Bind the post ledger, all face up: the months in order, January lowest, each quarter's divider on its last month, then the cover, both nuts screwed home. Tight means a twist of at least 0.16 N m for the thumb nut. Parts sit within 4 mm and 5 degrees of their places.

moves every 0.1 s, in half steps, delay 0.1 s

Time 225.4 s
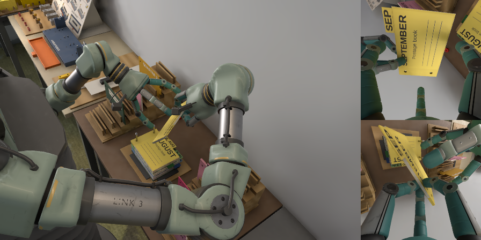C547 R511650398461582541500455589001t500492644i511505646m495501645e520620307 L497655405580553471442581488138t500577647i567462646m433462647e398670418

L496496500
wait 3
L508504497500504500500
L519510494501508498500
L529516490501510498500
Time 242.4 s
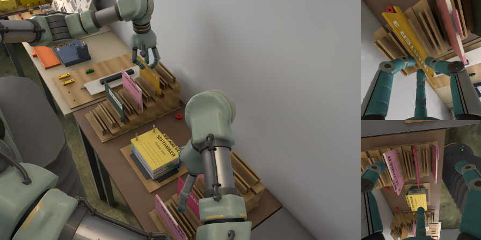C547 R520654344500600500400500500138t500423647i566538646m433538647e519616276 L477670479507600505418509443019t500517647i515491646m485491646e406630462

R496498503 Lt500495500i496503500m504503500
R496498503 Lt500495500i496503500m504502500
R496496503 Lt500495500i496503500m505502500
R496496503 Lt500499500i495503500m505502500
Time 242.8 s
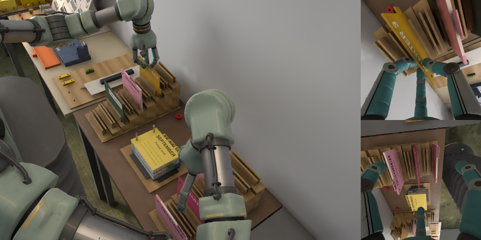C547 R520654344500600500400500500138t500423647i566538646m433538647e519616277 L477670479507600505418509443010t500512647i512493647m488494647e406630462

R496496504 Lt500501500i495503500m505503500
Lt500501499i494504499m505504499
R494498504 Lt500493497i493504496m506504496
L498496499t500482491i483510487m517510487
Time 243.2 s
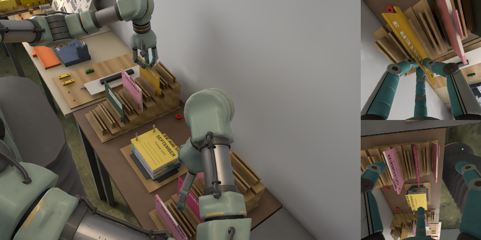C547 R520654345500600500400500500138t500423647i566538646m433538647e519616278 L477669479507600505418509443004t500512647i508495648m493495648e406629462

R493496505501498498500 L498492499498500499500t500474485i473516476m527516476
R488494512506492496500 L498474499t500473482i470518472m529518472
R479492523511484492500 L499452497i471518473m529518473
R463490542521472484500 L504418491t500475483
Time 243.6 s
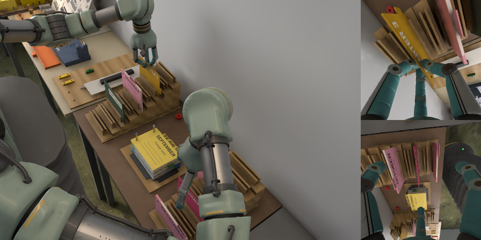C547 R519654345500600500400500500138t500423647i566538646m433538647e519616278 L477669479507600505418509443000t500509646i505496646m495496646e406629462

R449488562529460477500 L511388479m528518474
R437486578537450471500e479578547 L525364459500498500500
R430484588542444469500 L533356438497496501500e543378521
R427484593543440468500 L535370412490486502500
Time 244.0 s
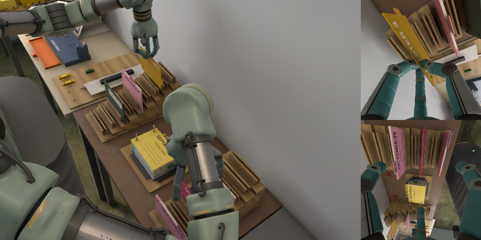C547 R514653354509599514402512482138t500423647i566538646m433538647e518622282 L479655477507600505418509443000t500508646i505496646m495495646e408620466

R426484595543440468500e455604569 L530396390481476502500
R426484599543440468500e447604572 L518436368470460503500
R425484601543440468500e429614576 L509472357461448503500
R424482603546440467500 L499504363455440505500
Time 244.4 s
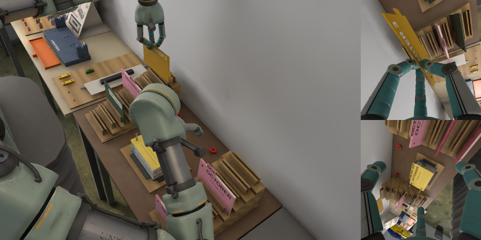C547 R503651369517591539416534458138t500423647i566538646m433538647e512637292 L484638462507600499424504435000t500508646i505496646m495496646e414603468

R424484603546440467500 L491524379451436505500
R428488600543442468500e357634585 L484538403451434505500
R433494599542446469500 L480546419449432504500
R448508595537452471500 L477550429449432504500
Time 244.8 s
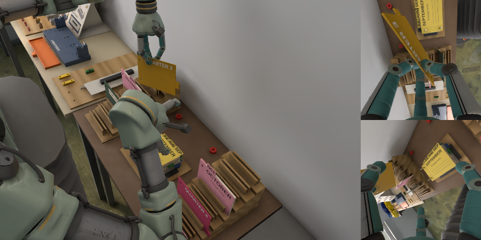C547 R492648386514576564439557445138t500423647i566538646m433538647e497655304 L484640442508597478449485415000t500508646i505496646m495496646e413604468

R465522592533458474500 L477550435449432504500e444586501
R482534585529462477500e378562535 L477548437453438504500
R492540579526468479500e402544523 L481542444458444504500
R498538562520476483500e430528514 L486532455468456502500
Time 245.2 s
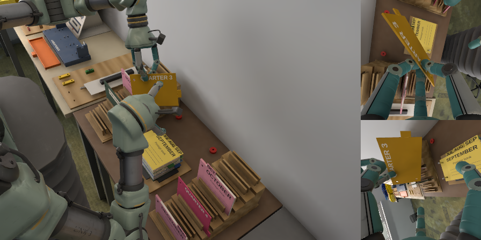C547 R486650399507563577459572444138t500423647i566538646m433538647e475669312 L481647433516590460477464410000t500508646i505496646m495496646e405616469

R501530547515482487500e455516509 L491522469477470502500
R500518527 L494512481
L496504489493492501500
hold
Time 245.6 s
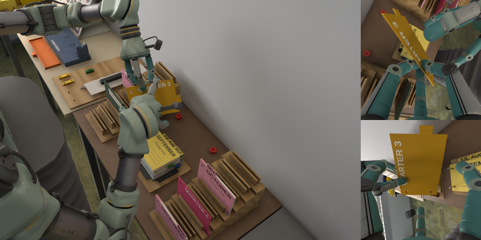C547 R485656410500555584473581448138t500423647i566538646m433538647e466673314 L480652426525582449499448415000t500508646i505496646m495496646e399624468

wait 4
L499498497
R500498496 L500498496
hold
hold
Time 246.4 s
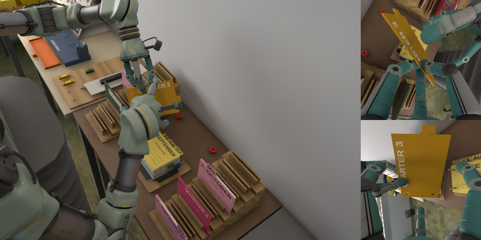C547 R485656410500554584474581448138t500423647i566538646m433538647e465673314 L480653425526582449501447415000t500508646i505496646m495496646e398624468

hold
hold
R496502507497500501500
R493508519495502502500
R493516532
